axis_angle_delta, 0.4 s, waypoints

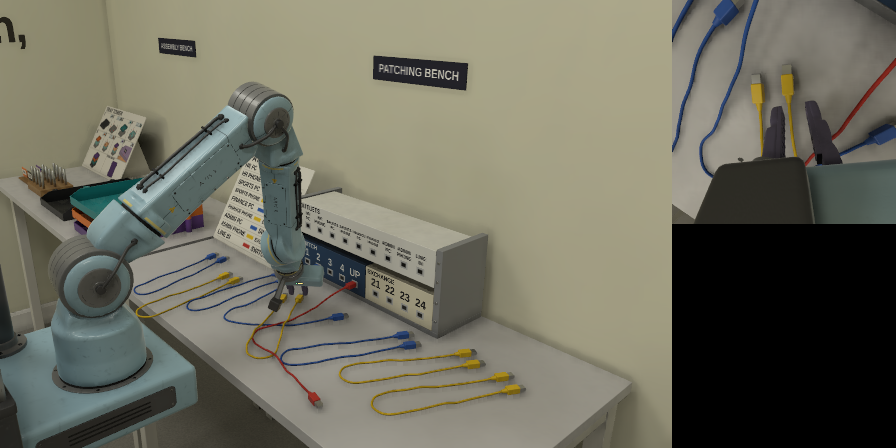R 566 110 798, 42 37 -83, 67 -75 0, 22. Base. Camera -251 -969 1446, 62 71 -33, 75 -66 0

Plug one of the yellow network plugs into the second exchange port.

position: 1.6 2.1 -1.8; rotation: 0.02 0.00 -1.00 5.5
base: 0.0 0.0 0.0
